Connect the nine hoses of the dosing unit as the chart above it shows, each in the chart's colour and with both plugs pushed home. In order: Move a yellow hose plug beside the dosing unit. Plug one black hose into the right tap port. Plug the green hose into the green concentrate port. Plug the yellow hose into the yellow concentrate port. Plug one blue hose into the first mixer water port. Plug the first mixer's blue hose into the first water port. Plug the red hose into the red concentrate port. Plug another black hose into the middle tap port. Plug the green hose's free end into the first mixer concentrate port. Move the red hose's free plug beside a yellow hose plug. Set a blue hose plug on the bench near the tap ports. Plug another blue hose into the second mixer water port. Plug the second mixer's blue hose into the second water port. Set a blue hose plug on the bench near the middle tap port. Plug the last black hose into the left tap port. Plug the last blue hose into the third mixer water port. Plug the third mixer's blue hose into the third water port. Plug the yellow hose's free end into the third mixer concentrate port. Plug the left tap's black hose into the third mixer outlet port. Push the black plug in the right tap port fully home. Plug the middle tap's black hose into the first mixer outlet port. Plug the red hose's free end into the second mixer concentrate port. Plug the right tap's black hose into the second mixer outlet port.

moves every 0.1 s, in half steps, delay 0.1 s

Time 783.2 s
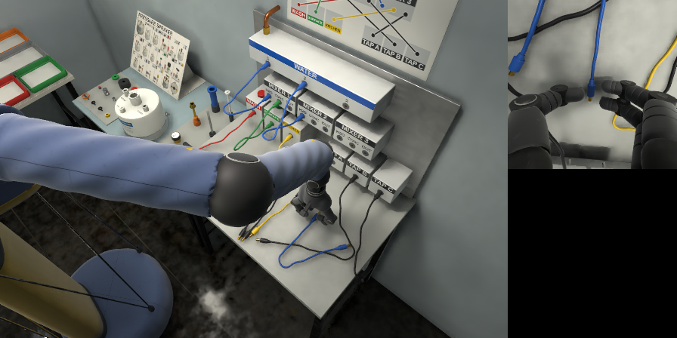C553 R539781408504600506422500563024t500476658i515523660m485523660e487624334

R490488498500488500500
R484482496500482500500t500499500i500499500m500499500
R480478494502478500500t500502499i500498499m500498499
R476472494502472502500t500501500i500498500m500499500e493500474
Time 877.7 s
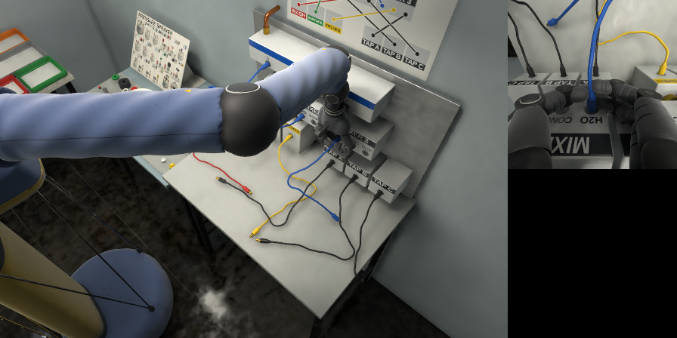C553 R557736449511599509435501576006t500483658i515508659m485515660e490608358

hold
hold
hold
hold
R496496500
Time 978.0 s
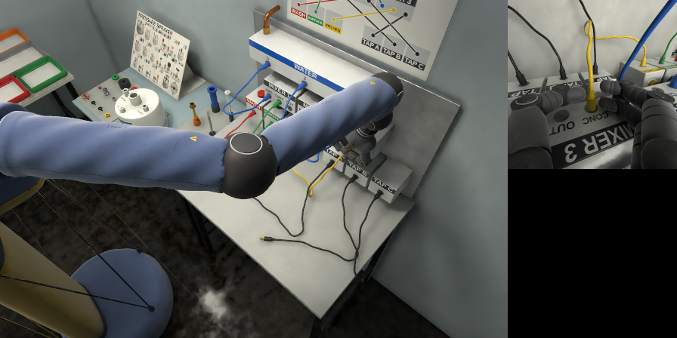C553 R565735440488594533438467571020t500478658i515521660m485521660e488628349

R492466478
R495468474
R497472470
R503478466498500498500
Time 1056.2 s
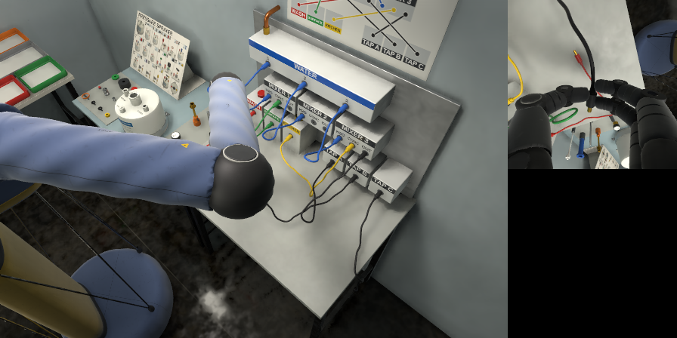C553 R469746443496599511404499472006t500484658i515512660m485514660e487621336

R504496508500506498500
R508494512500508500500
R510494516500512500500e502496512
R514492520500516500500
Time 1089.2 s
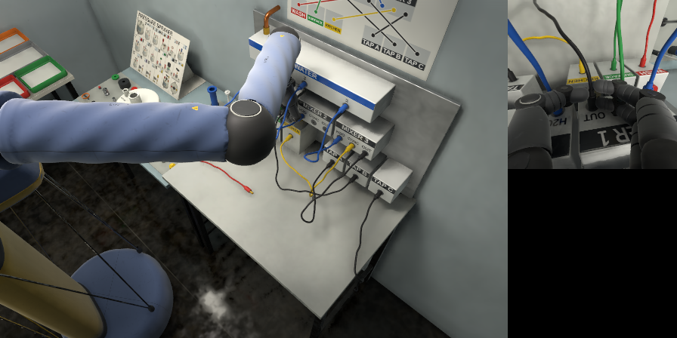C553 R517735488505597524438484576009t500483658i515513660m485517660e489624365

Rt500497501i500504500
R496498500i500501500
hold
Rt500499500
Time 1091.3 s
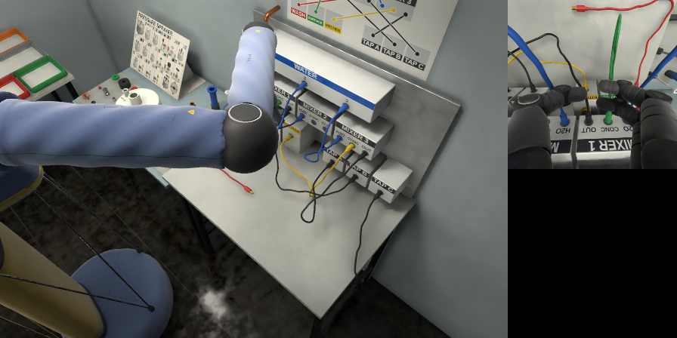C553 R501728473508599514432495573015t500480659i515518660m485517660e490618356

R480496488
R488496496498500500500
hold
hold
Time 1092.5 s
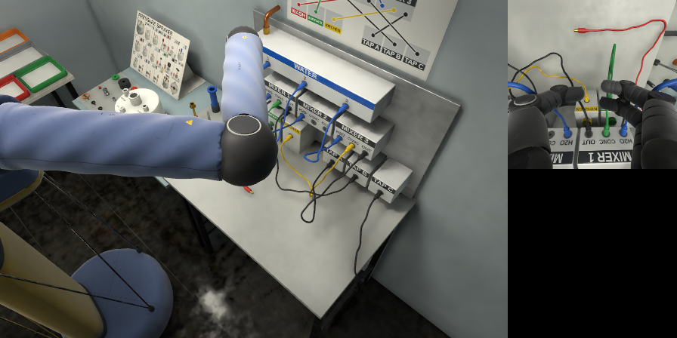C553 R490728463509599512434497575024t500476659i515522660m485522660e489619350

R451498457498506502500e497488470
R451498457498504502500
R451500457498504502500
R451508455498510502500
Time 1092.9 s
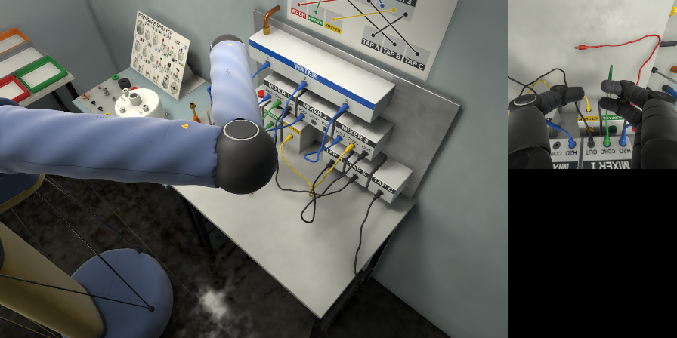C553 R481728454509599511437497577024t500476659i515522660m485522660e489615344

R455512457498518502500
R463518465498524502500e496508484
R475520472498528502500e500494492
R484524480498530502500e502486502
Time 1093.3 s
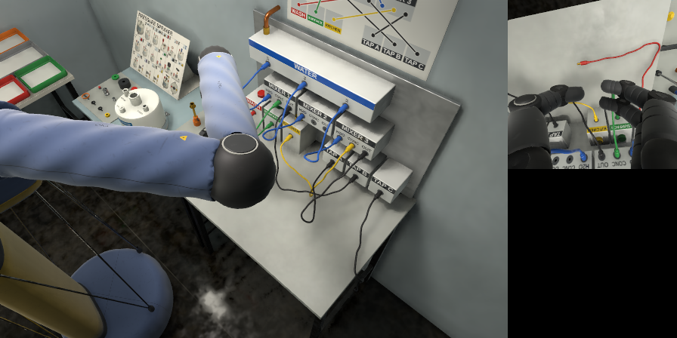C553 R473731446509599508448498586024t500476659i515522660m485522660e488617338

R488524484498532502500
R494520488500532500500
R494524486500530500500
R496524486500530500500
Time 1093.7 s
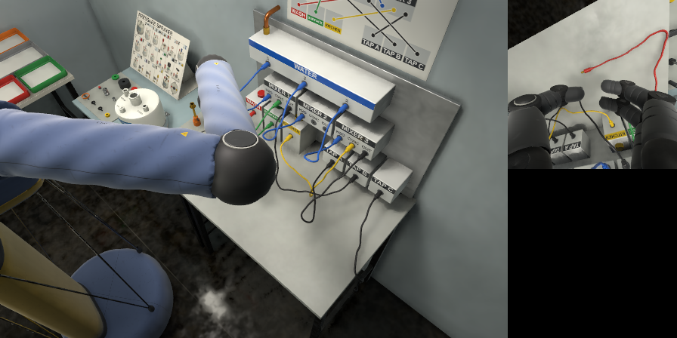C553 R471737442510599506470498595024t500476659i515522660m485522660e488617339

R496524488500532502500e498512498
R498524490500532502500
R498522490500530500500
R496524490500530500500
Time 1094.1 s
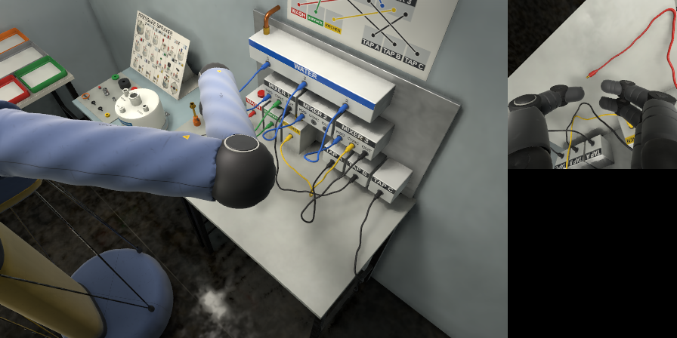C553 R471743440510599503493497600024t500476659i515522660m485522660e488619340

R496522492500530500500
R496526492500530500500
R496528492500532500500
R498530494500532500500
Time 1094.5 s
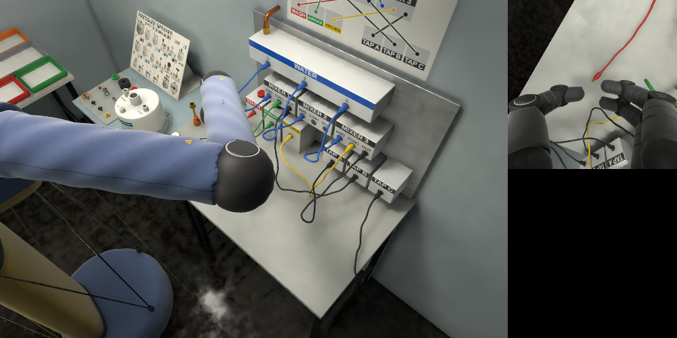C553 R471749438510599501515498599024t500476659i515522660m485522660e488623340

R500532496502530500500e498518502
R502532498502530500500
R504534498500530500500
R504540502500532500500
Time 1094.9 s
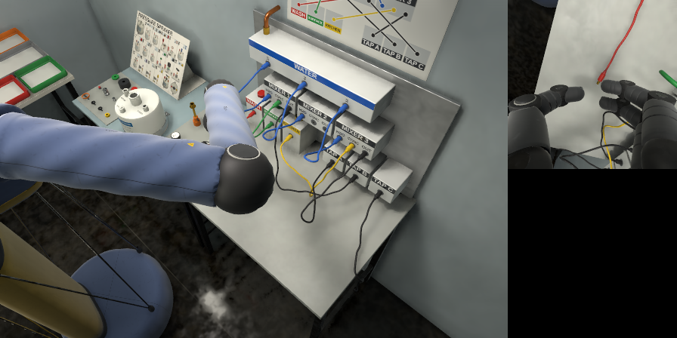C553 R472756437510600499538497593024t500476659i515522660m485522660e487627341

R506546506500532500500
R508548510502530500500
R510554514500530498500
R514556516500528498500e497532528
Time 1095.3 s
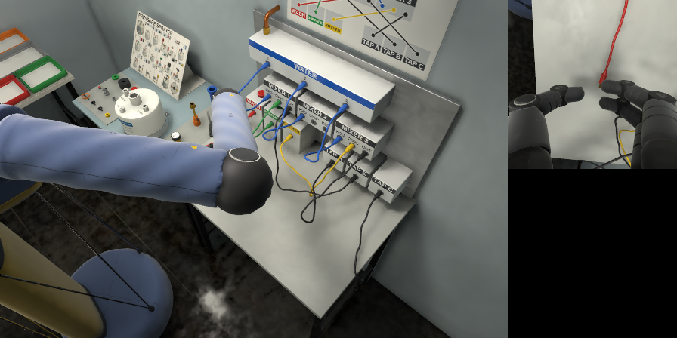C553 R474767438509600497558497581024t500476659i515522660m485522660e487634345

R514554518500526500500
R514542518500520500500
R512534518500514500500
R510520518502508498500
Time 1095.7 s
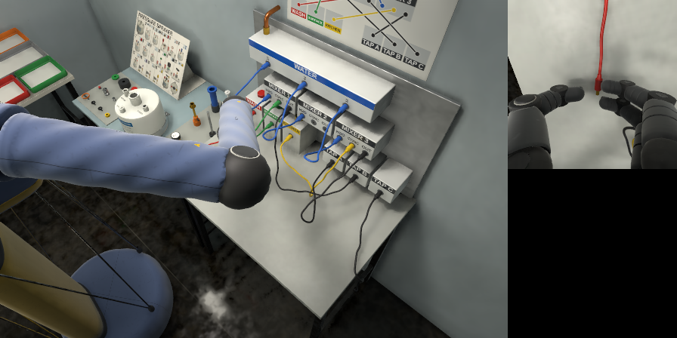C553 R478778442508600494571498570024t500476659i515522660m485522660e486641352

R506514514500504498500
R500506508500502500500
R498500504
hold
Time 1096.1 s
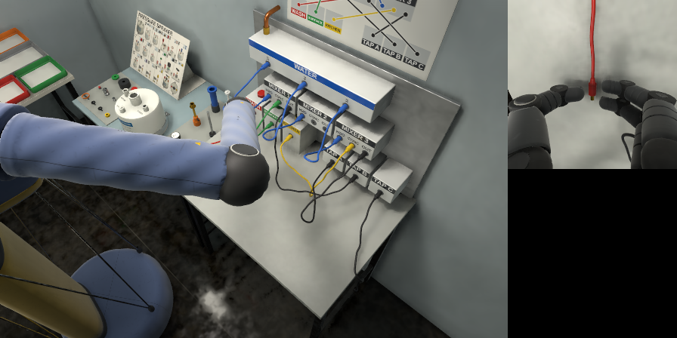C553 R479781444507600494574499568024t500476659i515522660m485522660e485643355

hold
R498500500
R498506500
R498512500498500500500
R498516500
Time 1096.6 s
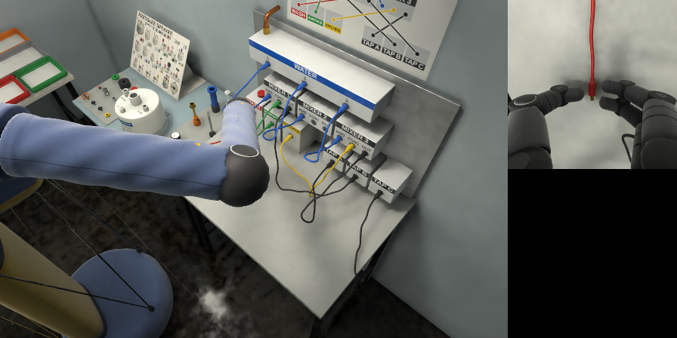C553 R479782444507600494573498568024t500476659i515522660m485522660e485644355

R498514502498498500500
R498508500
R498502500
hold
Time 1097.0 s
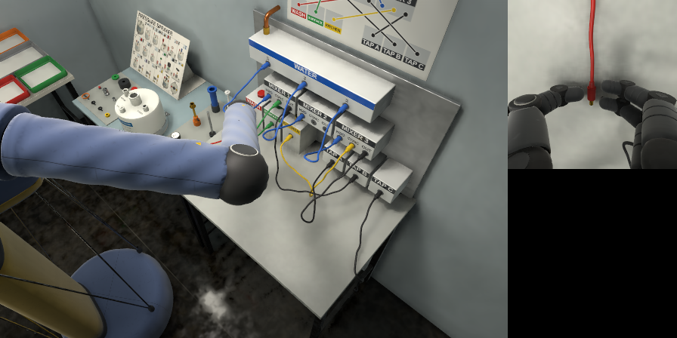C553 R479785445507599493573500568024t500476659i515522660m485522660e485646357

hold
hold
R496502500
R496506500e500502510
R496508500498500500500
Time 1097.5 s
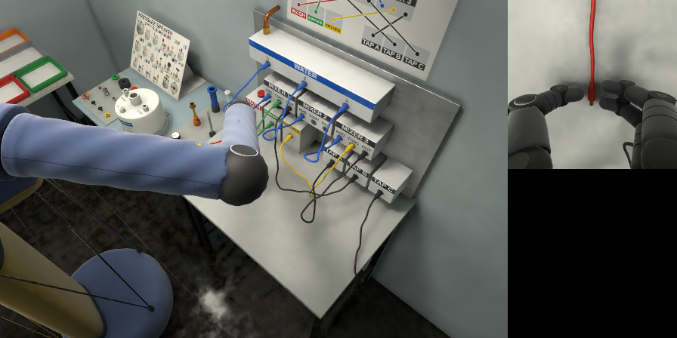C553 R479786444507599493573499568024t500476659i515522660m485522660e485646357

R496506500
R496506502
R496506502
R496508502
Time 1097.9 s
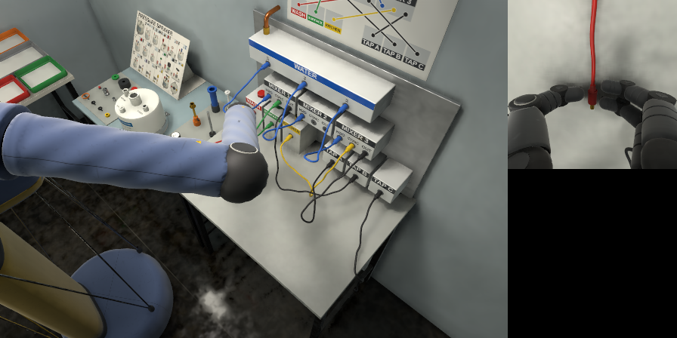C553 R479788444507599492573500568024t500476659i515522660m485522660e485647359

R498508500
R498508500
R496494500i500501501
Ri500502502
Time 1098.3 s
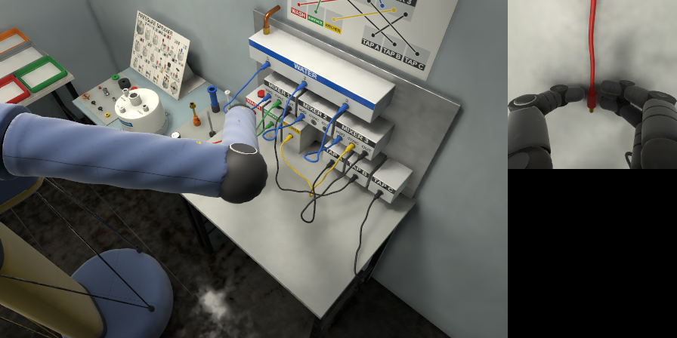C553 R479790445507599492573500568023t500476658i515521659m485522660e485648359

R498496500
hold
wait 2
Rt500506500i500495500m500495500
hold
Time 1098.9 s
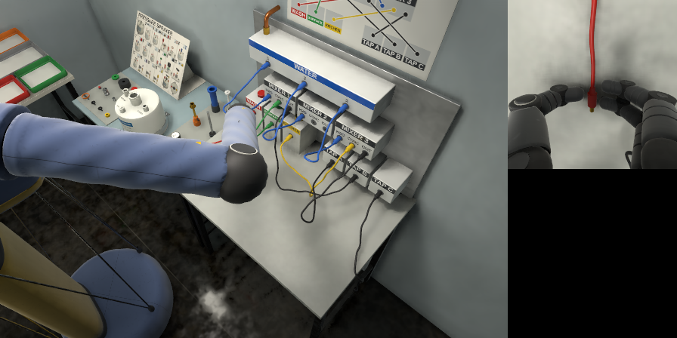C553 R479789445507599492573500568024t500476659i515523660m485522660e485647359

R498498500i500495500m500495500
Rt500503500i500495500m500495500
Rt500503500i500495500m500495500
Rt500498500i500495500m500499500
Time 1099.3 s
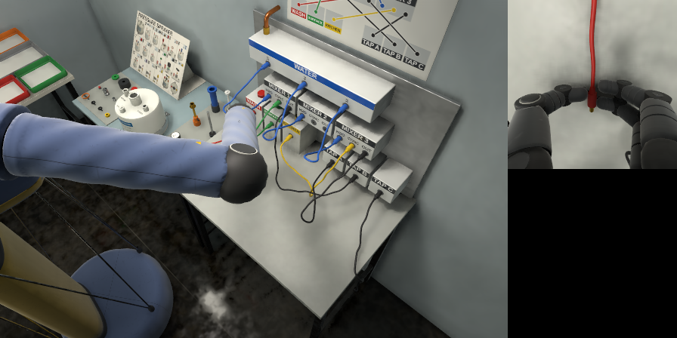C553 R479789445507599492573500568013t500481659i515517660m485517660e485647359

R498498500i500495500
Ri500495500
Ri500495500
R498500500i500495500
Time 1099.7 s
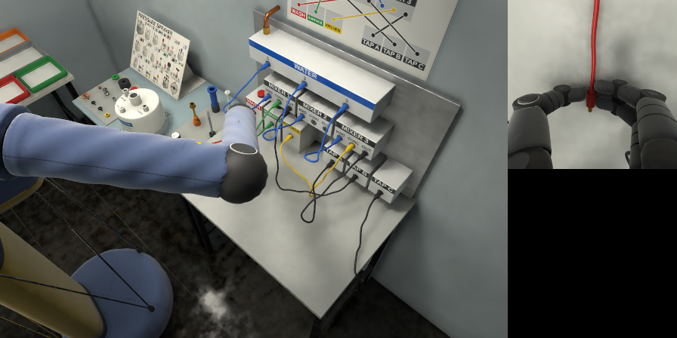C553 R479789445507599492573500568011t500480659i515511660m485516660e485648359

Ri500495500
Rt500504499i500500499m500498499
Rt500506498i500499499m500496498
hold
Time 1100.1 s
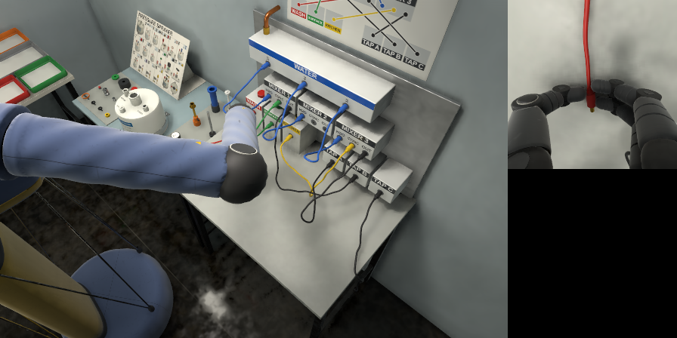C553 R479790445507599492573500568010t500479659i515507660m485516660e485648359

hold
Rm500497499
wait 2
R498496500t500506497i500497499m500495498
R496494500t500509496i500495498m500493497
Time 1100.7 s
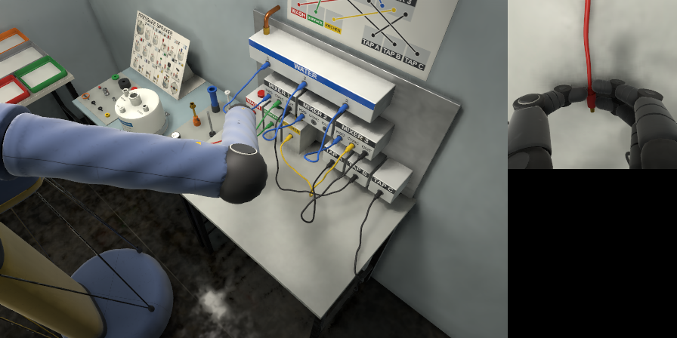C553 R479790445507599492573500568008t500481659i515508659m485515660e485648359

R496492500t500508496
R498490500t500506497i500496498m500494498
R498490500t500506497
R498488500
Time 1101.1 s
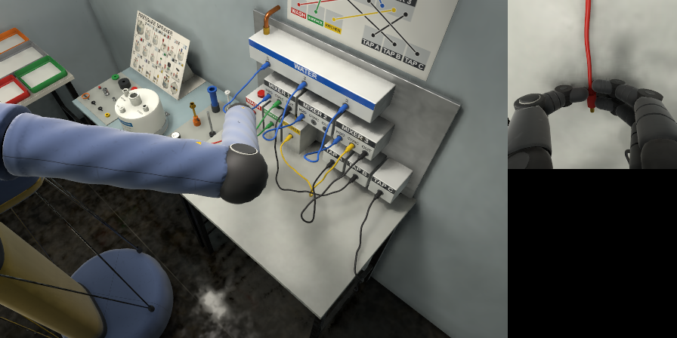C553 R479789445507599492573500568007t500482659i515508660m485515660e485647359

R498488500i500495498
R498488502
hold
hold
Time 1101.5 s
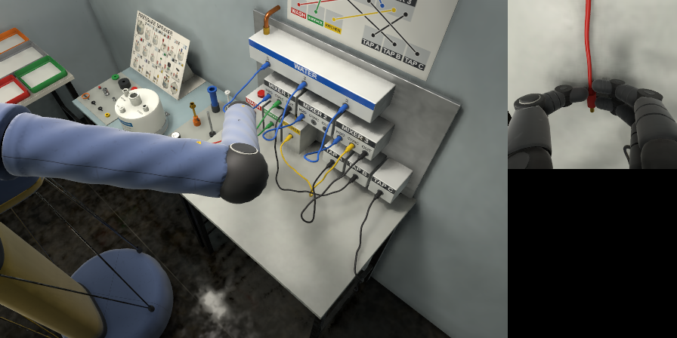C553 R479787445507599492573500568007t500482659i515508660m485515661e485646358

R496496500
hold
R498496500
R500494496
R504492490
R506490482500498500500
